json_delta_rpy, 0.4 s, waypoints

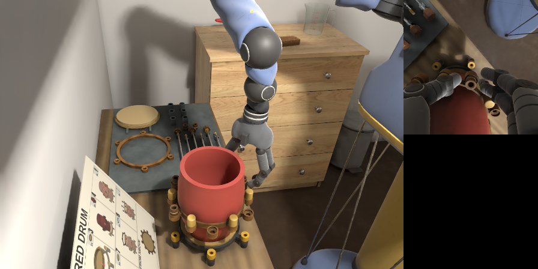R 530 -73 157, 5 6 -100, -68 73 0, 34, tips 0 -28 176, 15 27 178, -15 29 178. Base. Camera 810 571 782, -19 -79 -58, -98 21 3

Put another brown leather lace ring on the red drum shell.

{"arm": {"position": {"x": -3.1, "y": -4.5, "z": 17.2}, "rotation": {"roll": 0.0, "pitch": 0.0, "yaw": 0.2}, "grip": 0.24, "thumb": {"thumb_x": 0.0, "thumb_y": -1.9, "thumb_z": 0.1}, "index": {"index_x": 0.0, "index_y": 1.6, "index_z": 0.0}, "middle": {"middle_x": 0.0, "middle_y": 1.1, "middle_z": -0.1}}}
